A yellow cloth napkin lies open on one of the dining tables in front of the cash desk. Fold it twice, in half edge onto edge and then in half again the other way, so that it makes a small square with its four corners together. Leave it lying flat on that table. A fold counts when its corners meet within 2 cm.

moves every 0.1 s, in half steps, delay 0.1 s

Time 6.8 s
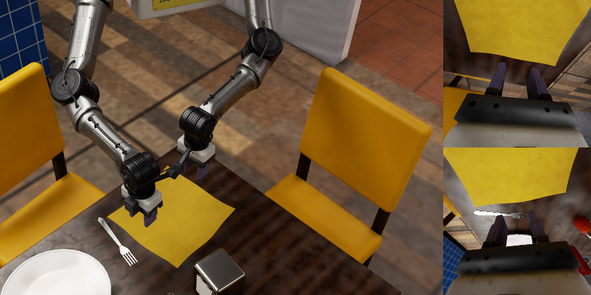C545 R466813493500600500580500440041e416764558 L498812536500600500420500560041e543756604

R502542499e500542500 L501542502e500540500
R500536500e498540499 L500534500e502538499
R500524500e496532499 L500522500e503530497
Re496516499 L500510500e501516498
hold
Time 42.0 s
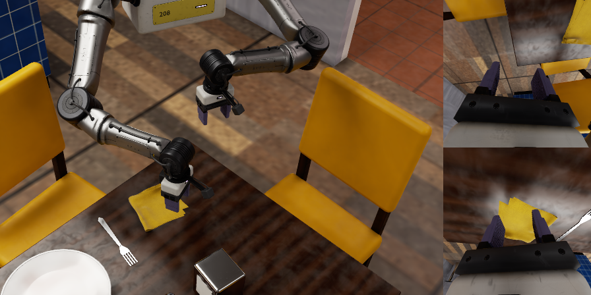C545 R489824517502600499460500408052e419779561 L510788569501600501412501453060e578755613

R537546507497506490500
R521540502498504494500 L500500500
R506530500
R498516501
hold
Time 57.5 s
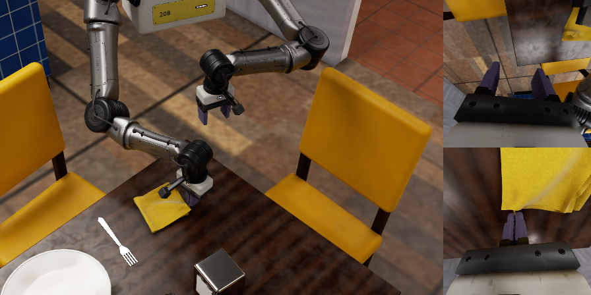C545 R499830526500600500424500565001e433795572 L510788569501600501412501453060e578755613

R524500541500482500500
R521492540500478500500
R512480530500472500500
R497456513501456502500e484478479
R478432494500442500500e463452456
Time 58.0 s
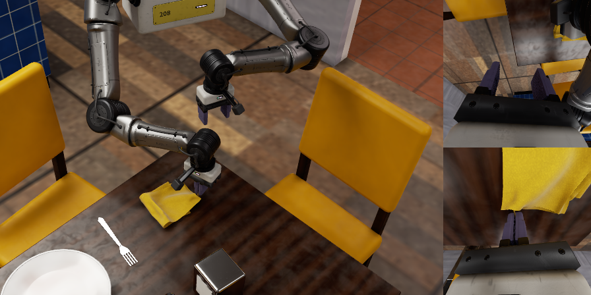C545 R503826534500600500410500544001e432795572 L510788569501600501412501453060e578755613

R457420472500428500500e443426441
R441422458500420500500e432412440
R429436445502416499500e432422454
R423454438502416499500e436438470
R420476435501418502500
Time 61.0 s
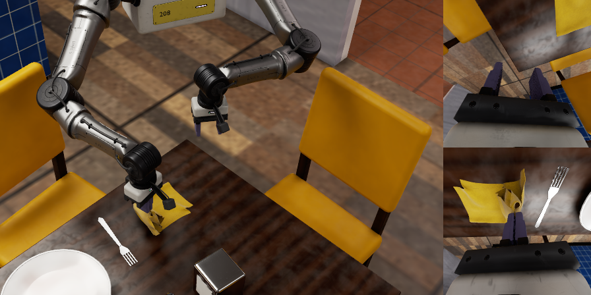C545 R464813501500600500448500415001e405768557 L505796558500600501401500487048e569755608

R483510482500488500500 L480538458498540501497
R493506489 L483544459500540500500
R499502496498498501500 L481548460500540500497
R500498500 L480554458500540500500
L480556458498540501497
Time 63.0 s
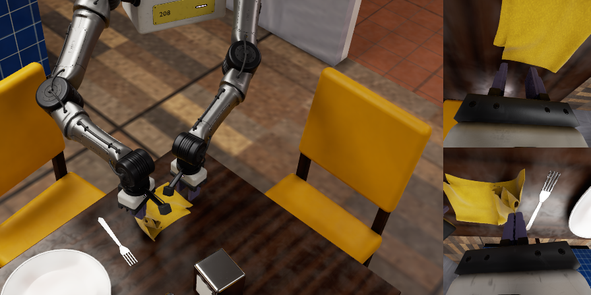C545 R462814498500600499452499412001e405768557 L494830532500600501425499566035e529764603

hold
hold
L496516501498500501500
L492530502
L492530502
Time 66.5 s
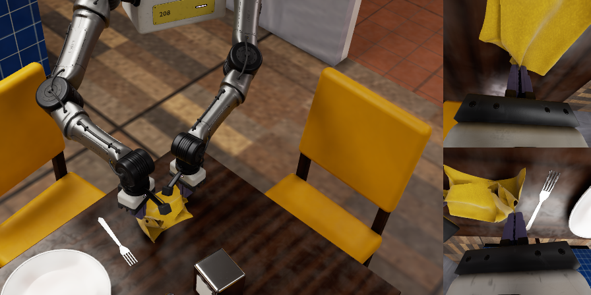C545 R462814498500600499452499412001e405768557 L493831533500600499425500567002e530765604

hold
R498490501502484499500 L501474504
R494476502502468499500 L505448511502498499500
R494464502502454499500 L511424518e566468492
R491458505500448500500 L513412525e575462494
R490448509500442500500 L513404534e574460497
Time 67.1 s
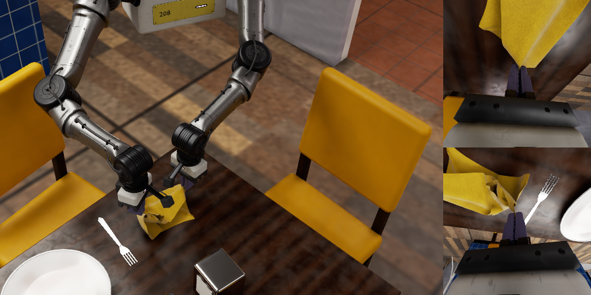C545 R461809499500600500476500403001e402764557 L495819536500600500425500566002e543760602

R489438511500440500500 L510402539e564460499
R489430513500440500500 L507400540e556458501
R490424517500440500500 L505400540e546458500
R487420522501440502500 L502400539e537456500
R488416526502442501500 L498400538
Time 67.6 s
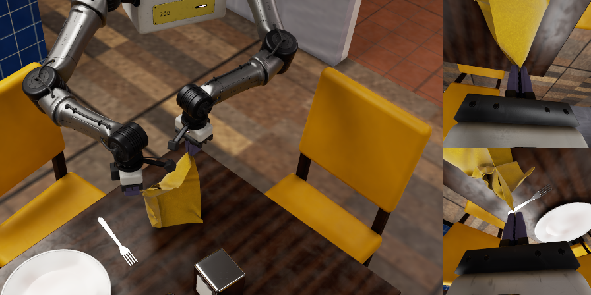C545 R458791502500600500531500405001e396755556 L497793546500600500425500566002e557749602

R489416528502448499500e479458498 L495404536
R486416526500454500500e473444499 L495410535
R486424526500460500500e473442501 L492420531e510452497
R488432524502468499500e478444502 L490428525e509438495
R491444519502480499500e480450503 L493442519e505446497
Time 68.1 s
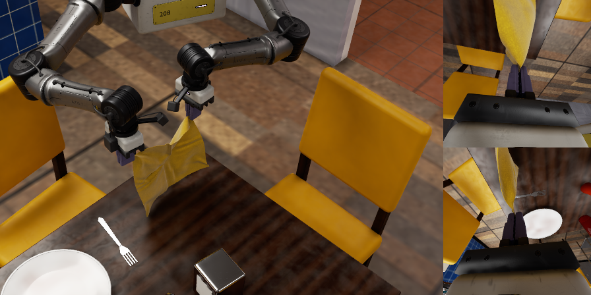C545 R455769510500600500568500427001e389742556 L495769555500600500425500566002e561735602

R493456514500488500500e486458502 L495456514e501466498
R494476508e490476503 L496476507
hold
hold
hold
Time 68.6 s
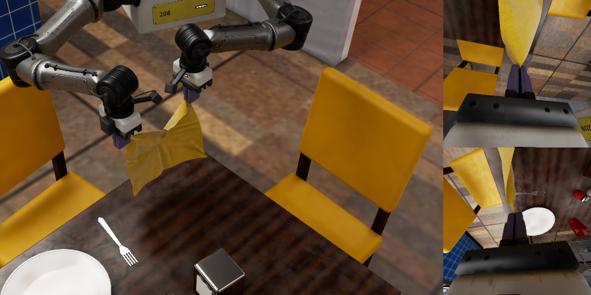C545 R453762512500600500574500432001e387736556 L494762557500600500425500566002e561731602

hold
hold
hold
hold
hold
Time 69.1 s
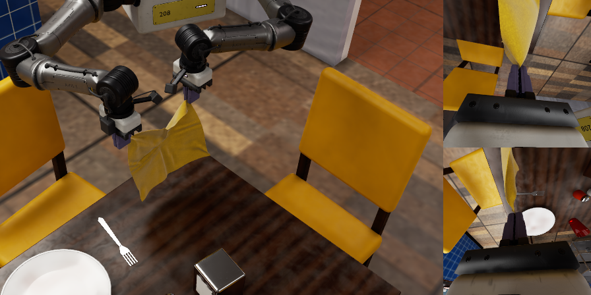C545 R453762512500600500574500432001e387736556 L494762557500600500425500566002e561731602

hold
hold
hold
hold
hold
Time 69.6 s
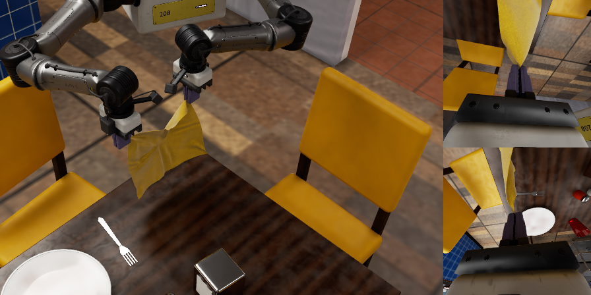C545 R453762512500600500574500432001e387736556 L494762557500600500425500566002e561731602

hold
hold
hold
hold
hold
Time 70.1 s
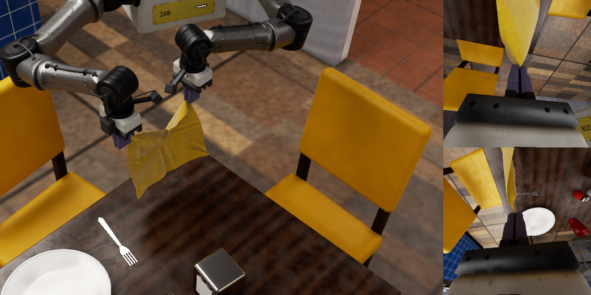C545 R453762512500600500574500432001e387736556 L494762557500600500425500566002e561731602

hold
hold
hold
hold
hold
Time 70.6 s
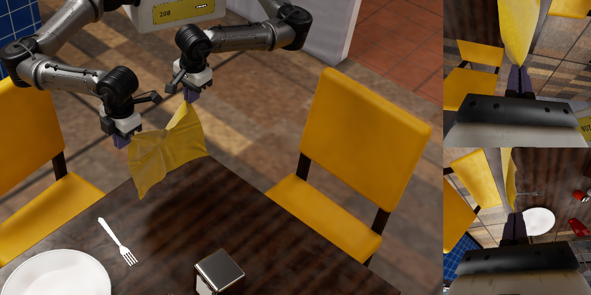C545 R453762512500600500574500432001e387736556 L494762557500600500425500566002e561731602

hold
hold
hold
hold
R475498521 L470508527
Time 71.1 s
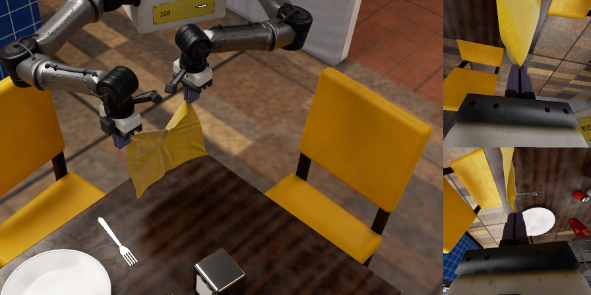C545 R453762512500600500574500432001e387736556 L494762557500600500425500566002e561731602

R447496541 L439516556
R423500558502498499500 L412524580501502502500e466506490
R414506567 L404532588e460490490
R418516566 L408544587500500500500e449498487
R423528560 L413556584
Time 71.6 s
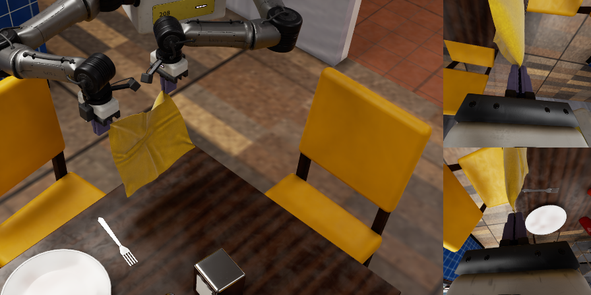C545 R435763527500600500574500433001e367736569 L473769577500600500425500566002e551731600

R434548547 L426572570
R451566534 L443584551
R474574519 L469588529
R491572506500500500500 L492580510e491554505
R515552486 L515556488e512544507
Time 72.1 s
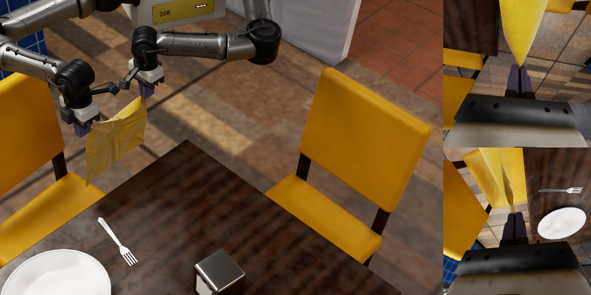C545 R424779534500600501574500433001e356738580 L460790588500600500425500566002e542744599

R536528465 L537530467
R558516445 L560516444
R571518433 L576516428
R578528429e580520437 L583524424
R578538429e586522442 L585534423
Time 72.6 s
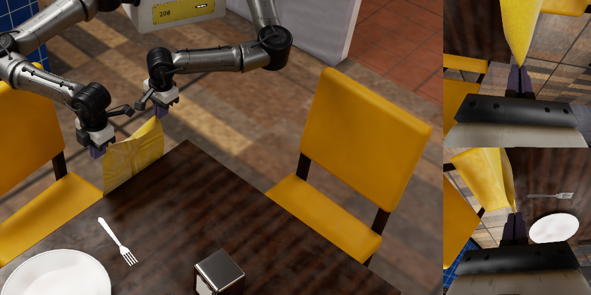C545 R439787520500600501574501433001e371744566 L476797574500600500425500566002e553748601

R578548427495500497500e584526450 L583544424
R578560427492500494500 L580552427
R574568428492500492500 L575562432
R572574431492500492500 L572566435
R569576434492500492500 L566568439
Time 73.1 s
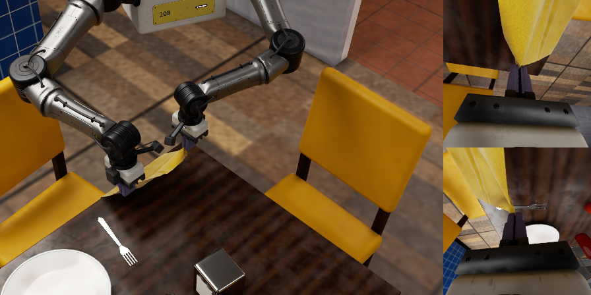C545 R459803501505600496574494433001e394752556 L497812555500600501425499566002e561754605

R566576437492500492500 L561566442
R559574443490500492500 L555564450e488522501
R554570448489500491500 L550558453
R547564452491500490500 L543548459
R540558458492500492500 L536540465
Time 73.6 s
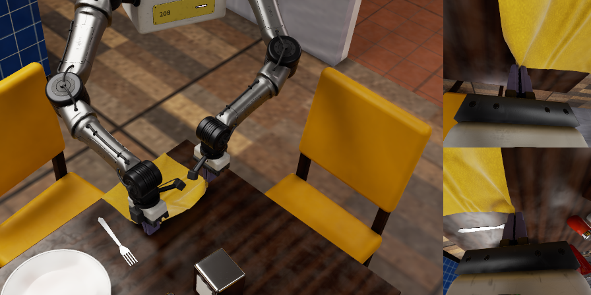C545 R474822487513599490573484434001e417762553 L512828541500600501425499566002e558761606

R534550464490500492500 L528530472
R527544470490500492500 L521524478
R518534476492500492500 L516516483
R514524482492500492500 L511510489
R507516488 L506506492
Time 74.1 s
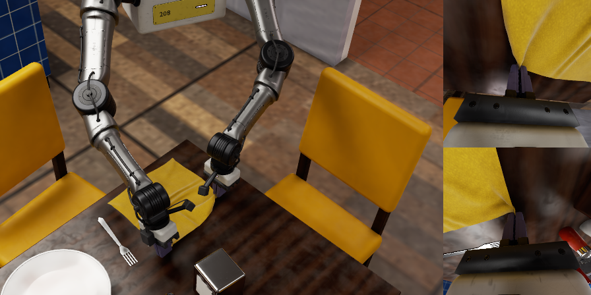C545 R481832480520597483572474435001e430767554 L518834536500600500425499566002e553764606

R505512495 L503504495
R503506497
hold
hold
hold
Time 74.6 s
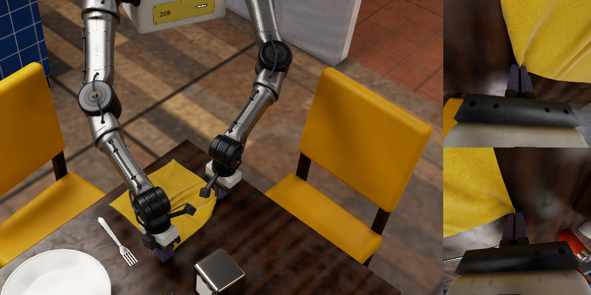C545 R482834479520596482571473435001e432767555 L518834535500600500425500566002e553764606

L499488502
L495478505499500498500
R500500500 L491476506
L488482508
L491490505
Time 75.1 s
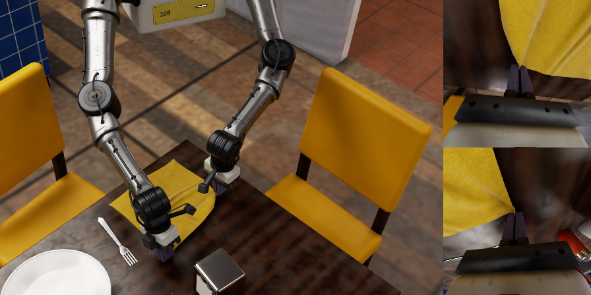C545 R482834479520596482571473435001e432767555 L517830537501600500425501566002e555762605

L497496503
hold
hold
hold
R498500501499500498515 L505502495485500483500
R498500501498502499517 L510506491468500467500
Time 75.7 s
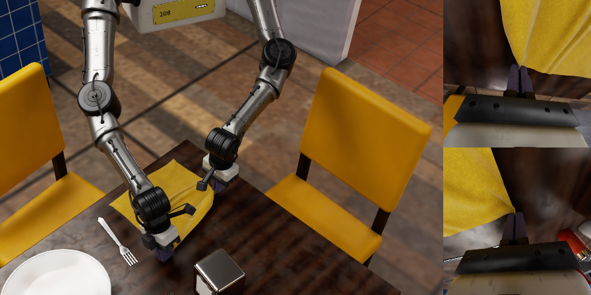C545 R482834479520596482571473435001e432767555 L517829537502600499425502566002e556761605

R498500501 L509508494462500459500e503480495
R502498499500500500500 L507512496464500458500e490486494
R505494497 L501512498474500472500e486496495
R505490495500500500503 L495514503
R503478497501500502500 L492512508505500505500
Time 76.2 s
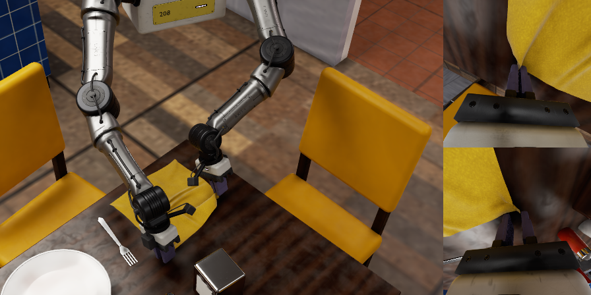C545 R482833479521596481571472435020e432767555 L518832536532590471432543560002e554759604

R499466502503500503504 L490510509517500516500
R486466518505500505500 L492508508524500529500
R471472539508500508507e434486493 L491506506530500535500
R455474564512500513500e411484499 L493506506532500535500
R447472579515500517507e408484504 L493508506529500531500
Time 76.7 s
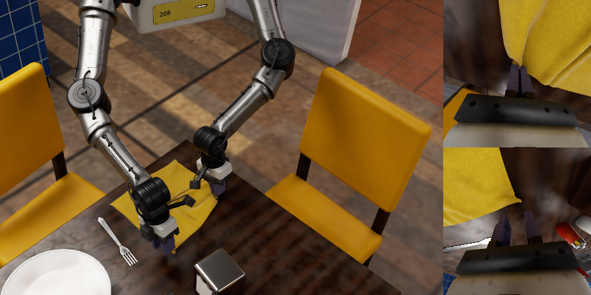C545 R479826484516598485572479434031e418763553 L516834538511599490426515565002e555763606

R441478587517500516500e411488509 L497508503516500521500
R442486586517500516503e424488510 L499508502506500507500
R453494571514500515500
R467498548511500509500
R484500525507500504500
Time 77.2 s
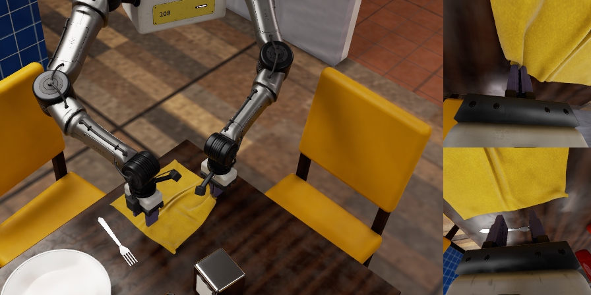C545 R465821504502600497573497432041e401760556 L515835538499600500425499566002e554764606

hold
hold
R501500502
hold
L502506501
L505506497500500500511
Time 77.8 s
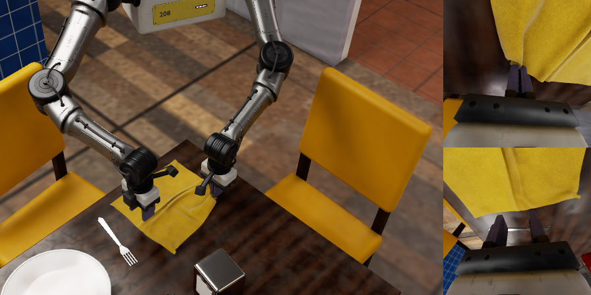C545 R463821506501600500574499432041e400760556 L515835538499600500425500566002e553764606

L509504494
L511504493499500498518
L514504492
L516504490499500498512
L516504490
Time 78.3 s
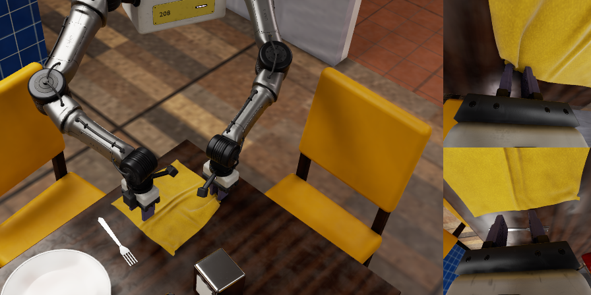C545 R463821506501600500574499432041e400760556 L517835536499600500425500566024e552764606

L514504490501500498506
L514504490
L514504490500500500503
L514504490
L514504490
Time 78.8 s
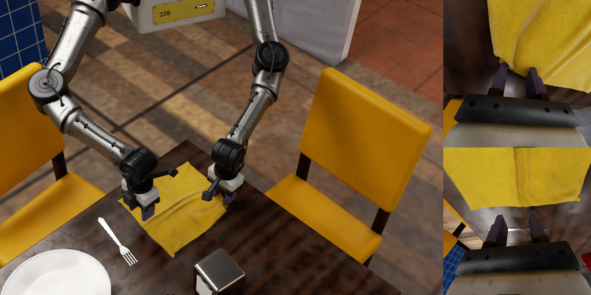C545 R463821506501600500574499432041e400760556 L521835533499600500425499566036e550764605

L511504493
L507502496
L506496498
L504488499501500498503
L500470500499500498503
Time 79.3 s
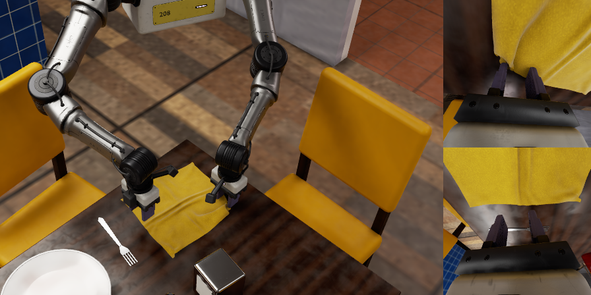C545 R463821506501600500574499432041e400760556 L523835531499600500425499566036e549764605

L493456504
L476458517e531474498
L453466531
L424470550
L409470560502502499500
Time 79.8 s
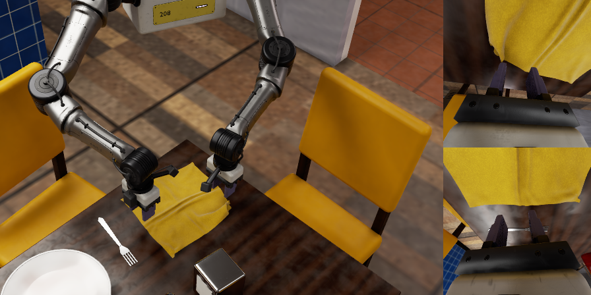C545 R464821506501600500574499432041e400760556 L516825536500600499425500566039e556759605

L421478552
L445488536500502500503
L472496518
Le498496499
hold
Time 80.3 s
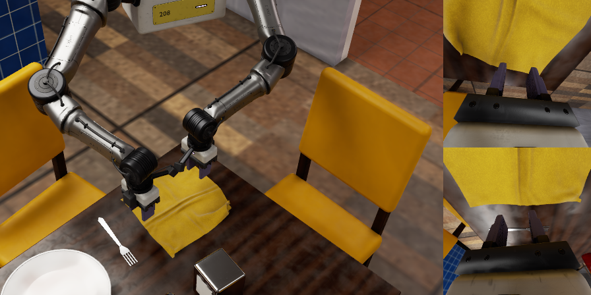C545 R463821506501600500574499432041e400760556 L500821546500600500426500567042e555758604

hold
L500500500
hold
hold
L516506490500500500503
L535512476500500500509
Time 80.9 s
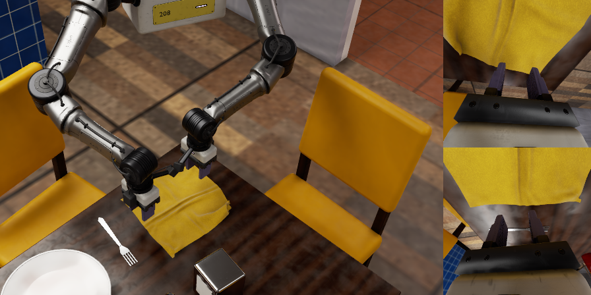C545 R463821506501600500574499432041e400760556 L501821545500600500426500567042e555758604

L557518464
L568522455500500500515
L574524451
L568524453500500500503
L556520462
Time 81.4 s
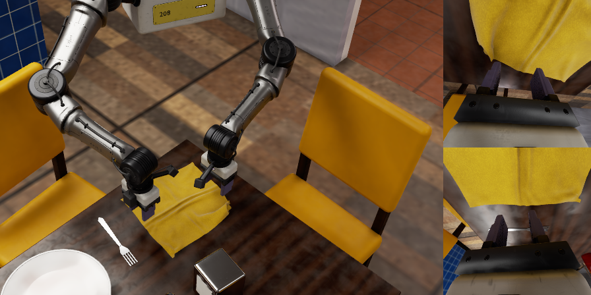C545 R463821506501600500574499432041e400760556 L519827534500600500426500567060e554760605

L539514475
L520506488
hold
hold
L495506495500500500483
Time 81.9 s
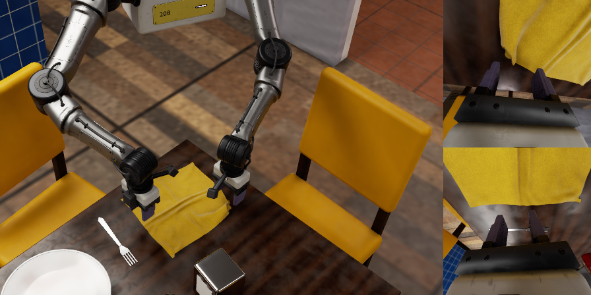C545 R463821506501600500574499432041e400760556 L524829531500600500426500567060e551761604

L492514492
L492520494
L497522497
L500522500
L500518500
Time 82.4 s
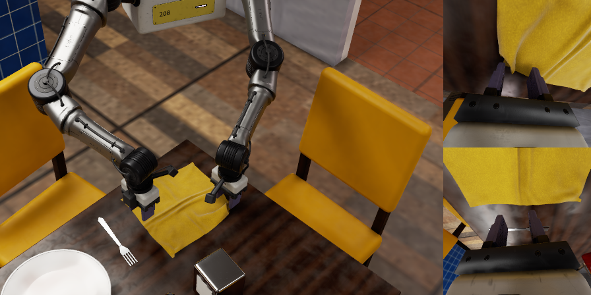C545 R463821506501600500574499432041e400760556 L523834529500600501426499567043e545763604

L500512500
L499510498498500501505
L502506499
L504506501500500500511
hold
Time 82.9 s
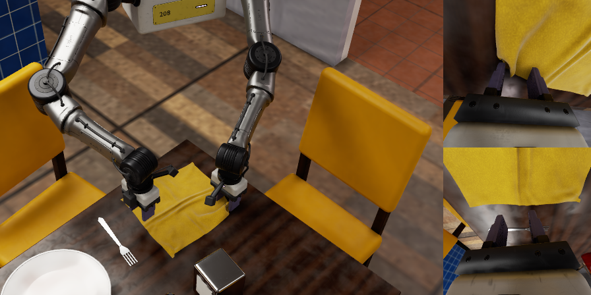C545 R463821506501600500574499432041e400760556 L523835529499600499426500567044e544764604

L504504501502500499517
L504506501
L504506501500500500506
L505506503
L507504502502500499507
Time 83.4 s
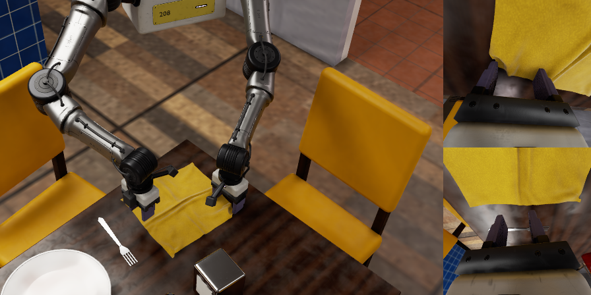C545 R463821506501600500574499432041e400760556 L523835528499600499426500568066e544764604

L507506502
L504506501502500499505
hold
L505504503
hold
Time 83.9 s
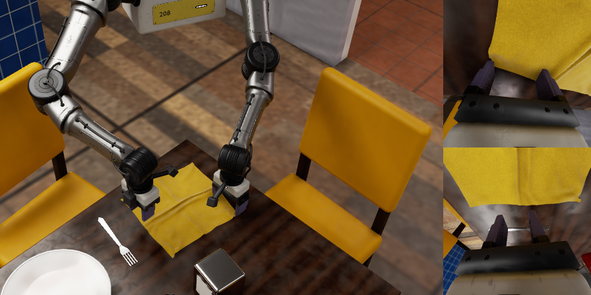C545 R463821506501600500574499432041e400760556 L524835528500600500427500568078e543764604

hold
L501498502
L501488504
L502472506e532480497
L502460506
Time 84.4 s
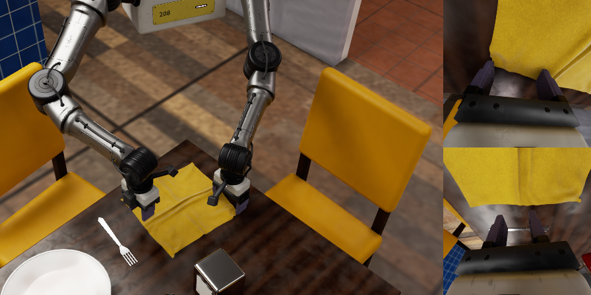C545 R463821506501600500574499432041e400760556 L524833529500600500426500568078e546762604

L501470502
L500488500500500500500
hold
hold
R506500500500504500500 L485492512500504500490
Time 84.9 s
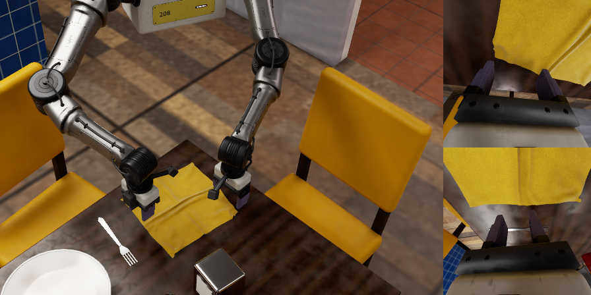C545 R463821506501600500574499432041e400760556 L525829529500600500426500568078e550760604

R514500498500508500500 L468484527500508500471
R520500497500514500500 L452474544500512500500
R522500496500516500500 L443468551500516500464
R520500497500514500500 L449472543500514500500
R514500496500510500500 L463482531501510502500
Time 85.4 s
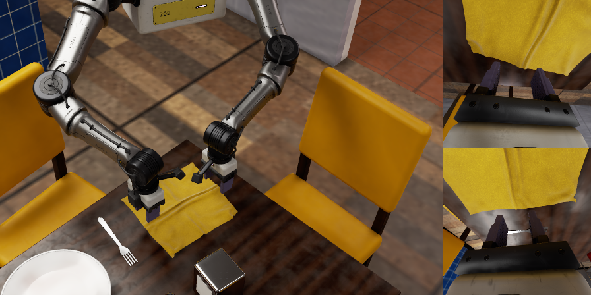C545 R468821505501600500565499424041e404761555 L513822539500600499434501575050e558758605

R506500498 L479490516
L493496506
hold
hold
R499532504500494500493 L501532496501508498493e483508498
R500564506501490502500 L502562493501514498500
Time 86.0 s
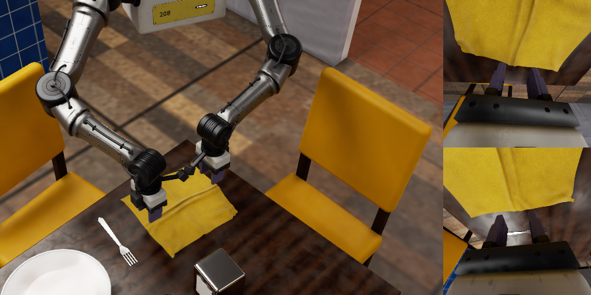C545 R469821505501600500564499423041e405762555 L510822541500600500436500577041e558758605

R498568509501492502500 L501566498
R499550504 L502550501
R500532500 L499532498
R501520498500500500491 L499520498500500500491
R499510498 L500512500
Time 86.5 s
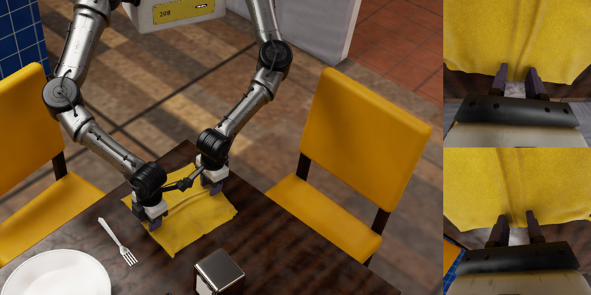C545 R469835506500600500568500426030e408768557 L511835541501600500441500580030e552764606

R500506500500500500490 L500506500500500500490
L501506502
R497504503500500500492 L499506504500500500492
R497506505
R499506504500500500495 L501506504500500500495
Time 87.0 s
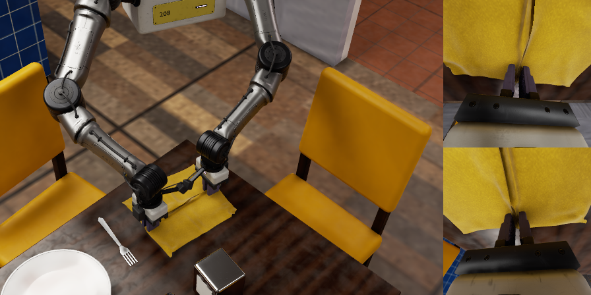C545 R469835506500600500568500426007e408768557 L511835540501600500441500581008e553764606

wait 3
R499506502
hold
R499504502 L501504504
R499502504 L499502502
R499496504 L499496502
R499488504 L499488502
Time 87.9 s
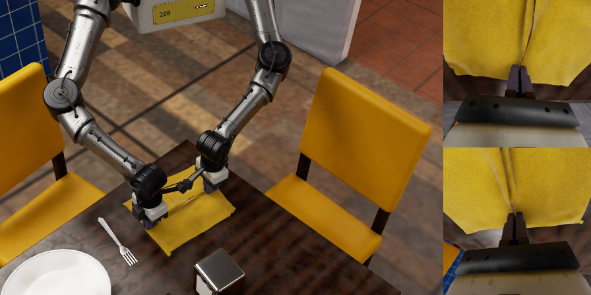C545 R469835506500600500568500426002e408768557 L510835540501600500441500581002e553764606

R500480500 L500480500
R501484498
L501494498
hold
hold
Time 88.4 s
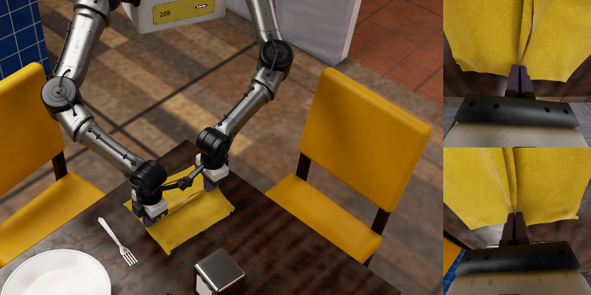C545 R469832506500600500568500426002e407767556 L510832540500600500441500581002e554763605

hold
R503464497500502500500 L499466498500498500500
R507430494 L503430495501496502500e523458492
R516410481500502500500e504456484 L512410484501492502500
R527412470502500499500e526456481 L520412476500490500500
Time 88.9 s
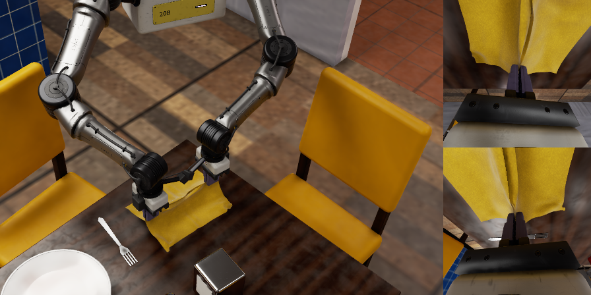C545 R470821505500600500567500426002e407761554 L511821539500600500438500579002e557756604

R540416458502496499500 L529416469500486500500
R551428451500492500500 L535426468500484500500
R558442447500488500500 L541444468500482500500
R563458448500484500500 L542460470500482500500
R564476454498484501500 L543476474500484500500
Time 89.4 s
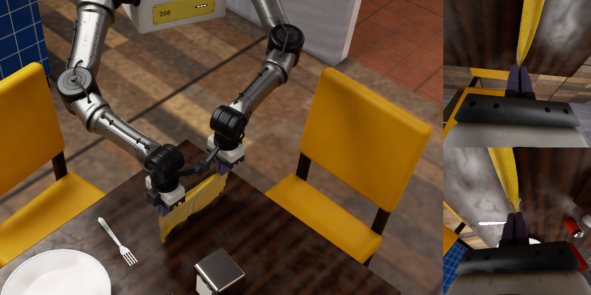C545 R484803492501600501573500431002e426752550 L521803531499600500427499569002e559747603

R562488460498486501500 L540486479500486500500
R551498467498490501500 L535498482500490500500
R539504475498494501500 L529504484499494498500
R519510487493496496500 L514506492494496493500
R500510500489498489500 L499508502491498488500
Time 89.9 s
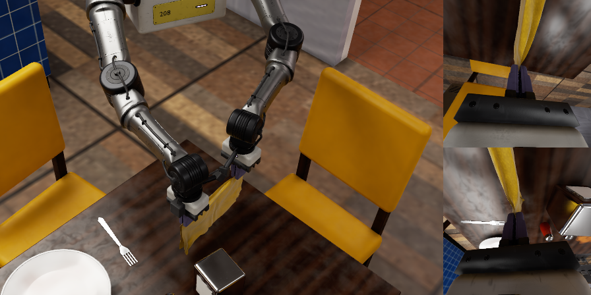C545 R497802484502600499578498438002e449748552 L529802526501600499422502562002e558746602

R475522515485500483500 L478520516487500483500
R460534527484500479500 L462534527484500479500
R450548538484500478500e357542506 L454546537482500478500e505506503
R447554543483500474500 L449552543481500476500
R447560543480500472500 L449556543481500474500
